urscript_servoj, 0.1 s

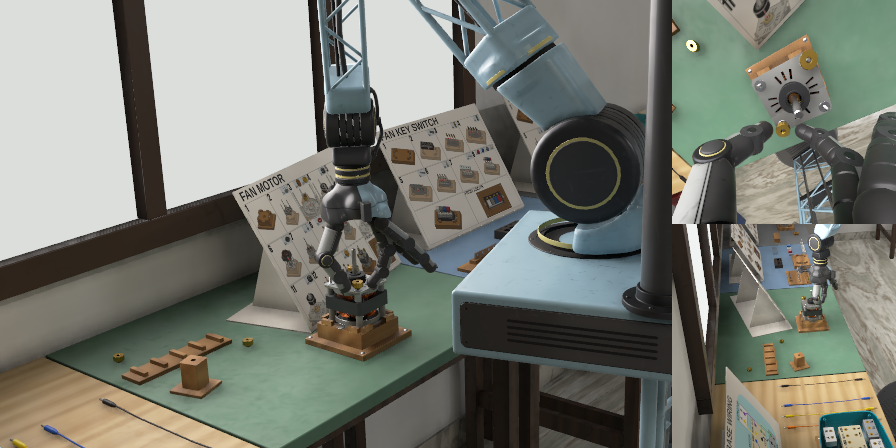R joints -2 36 -34 128 43 29 69, 504 -227 936, -1 1 -100, -72 -70 0, 29, tips 0 -27 176, 30 122 160, 0 25 178, -30 124 157. Torso joints 580. Base. Camera -184 1257 1524, 42 -86 -29, -90 -42 -6
servoj([-0.0280, 0.6256, -0.5900, 2.2314, 0.7555, 0.4985, 1.2062])
rq_move(206)
set_thumb([0.000, -0.027, 0.176])
set_index([0.030, 0.122, 0.160])
set_middle([0.000, 0.025, 0.178])
set_ring([-0.030, 0.124, 0.157])
set_torso([0.580])
set_base([0.000, 0.000, 0.0000])

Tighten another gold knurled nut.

servoj([0.0435, 0.6037, -0.5041, 2.2252, 0.6614, 0.4662, 0.9382])
rq_move(207)
set_index([0.030, 0.126, 0.155])
set_middle([0.000, 0.024, 0.178])
set_base([0.000, 0.000, 0.0001])
